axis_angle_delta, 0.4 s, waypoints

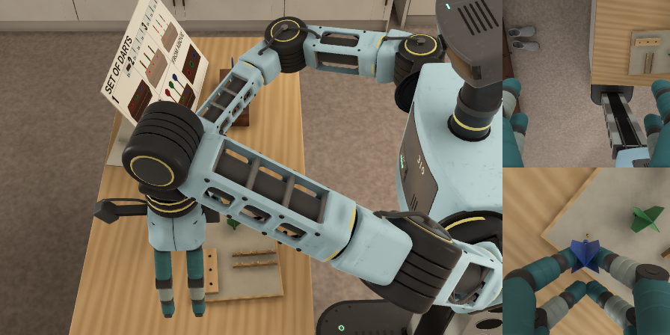R 526 -125 80, 1 0 -100, -73 68 0, 4, tips 19 -11 131, 19 10 131, -19 6 131, -19 -7 131. L 502 269 525, 0 0 -100, 0 -100 0, 112, tips 19 66 131, 19 -66 131, -19 -66 131, -19 66 131. Base. Camera 423 666 1194, -1 -63 -78, -100 3 -1

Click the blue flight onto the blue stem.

right position: -0.6 -5.9 8.6; rotation: 0.01 0.04 -1.00 10.4; gripper: 0.0; thumb: 0.0 0.4 -0.1; index: 0.0 -0.6 -0.2; middle: 0.0 -0.2 -0.1; ring: 0.0 0.3 -0.1
left position: -0.1 0.0 0.0
base: 0.0 0.0 0.0
